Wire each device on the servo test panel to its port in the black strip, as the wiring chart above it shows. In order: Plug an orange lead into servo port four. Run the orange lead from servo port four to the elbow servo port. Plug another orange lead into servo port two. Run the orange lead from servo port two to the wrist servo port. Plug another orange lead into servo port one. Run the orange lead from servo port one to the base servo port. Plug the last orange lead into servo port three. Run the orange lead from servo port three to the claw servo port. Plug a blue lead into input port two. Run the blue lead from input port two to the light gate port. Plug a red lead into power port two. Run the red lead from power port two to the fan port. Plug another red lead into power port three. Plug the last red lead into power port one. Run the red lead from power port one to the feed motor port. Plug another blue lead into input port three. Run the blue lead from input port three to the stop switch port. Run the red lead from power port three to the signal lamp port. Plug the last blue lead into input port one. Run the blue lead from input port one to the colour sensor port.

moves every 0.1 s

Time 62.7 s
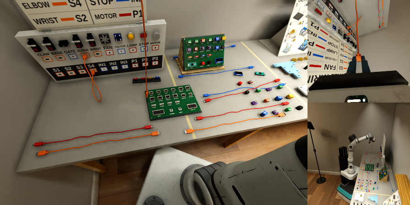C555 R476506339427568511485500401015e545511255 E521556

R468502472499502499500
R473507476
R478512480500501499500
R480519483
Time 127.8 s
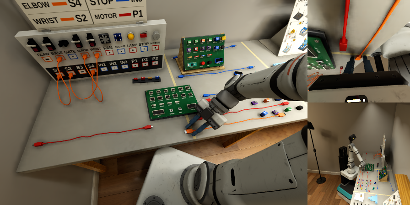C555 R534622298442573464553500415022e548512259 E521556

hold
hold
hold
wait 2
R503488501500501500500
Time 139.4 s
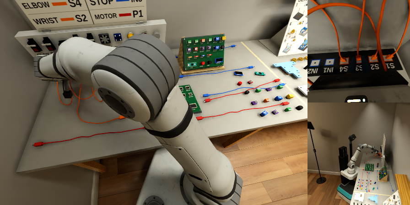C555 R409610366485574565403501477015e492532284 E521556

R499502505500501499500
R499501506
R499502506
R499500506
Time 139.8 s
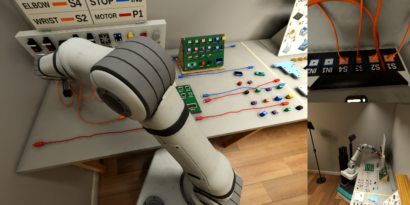C555 R408610368486575565403501478015e491534285 E521556

R499501508
R498501509
R498501509
R498501511
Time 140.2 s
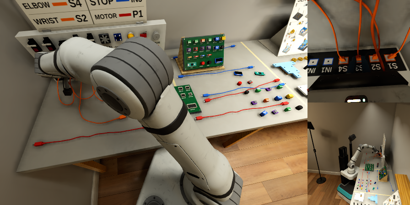C555 R408610369486575565402501478015e491535286 E521556

R498501512
R500500501500500500500
hold
hold
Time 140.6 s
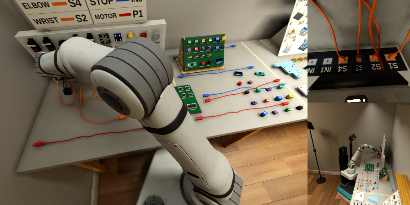C555 R408610370486575565402501478015e491535286 E521556

hold
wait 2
R500500501501499500510
hold
hold
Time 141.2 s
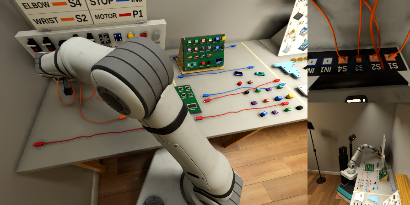C555 R408610370486575565403501477021e491535286 E521556

hold
R500500500
hold
hold
R502491492
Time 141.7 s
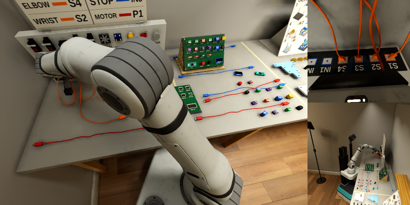C555 R408610370486574565403501477025e491535286 E521556

R504480482500501500500
R508468470500505501500
R510464464499510501500
R512466462499514500500
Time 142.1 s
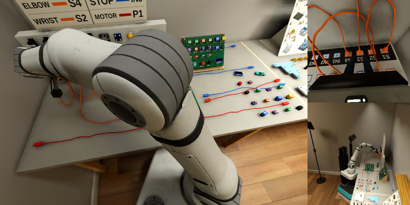C555 R411599359489574566401500484025e496529279 E521556

R513471463499518500500
R515477467499520500500
R517480469499520500500
R520484472499520500500
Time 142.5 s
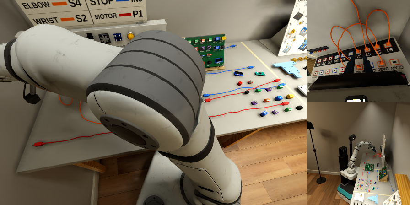C555 R418588344508575565401500513025e497526272 E521556

R522487473498521500500
R524490474498521500500
R526492474499520500500
R529494475499520500500
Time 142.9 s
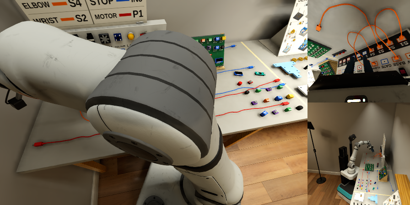C555 R428584333526576560408500540025e499524269 E521556

R530495476499521500500
R530498477499521500500
R530502477499521500500
R530506478499520500500
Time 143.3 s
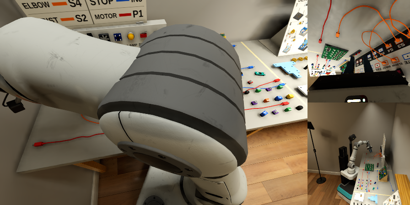C555 R440584324541577549424500564025e502522267 E521556

R529510479499520501500
R528516480499520501500
R526523482499520501500
R524534483499520500500
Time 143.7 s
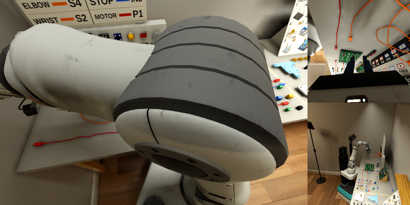C555 R451591316552578535444499583025e506521266 E521556

R521541485499518500500
R515538490499512500500
R508528495500506501500
R503515498
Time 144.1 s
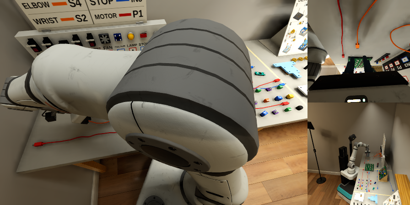C555 R457605312556578527458499591025e504522267 E521556

R500506499500501500500
hold
hold
hold
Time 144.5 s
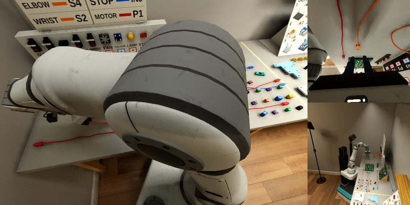C555 R457606312557578527458500591025e503522268 E521556

R508509503499502501500
R516518506499504501500
R520525508499505501500
R516527506500505501500
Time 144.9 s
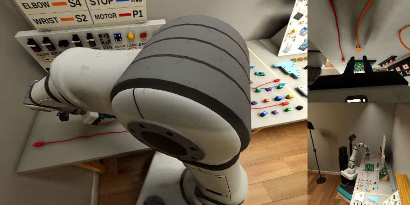C555 R463613314557579523463500593025e504522269 E521556

R510528504
R505526501500502500500
R501519500
R500512500
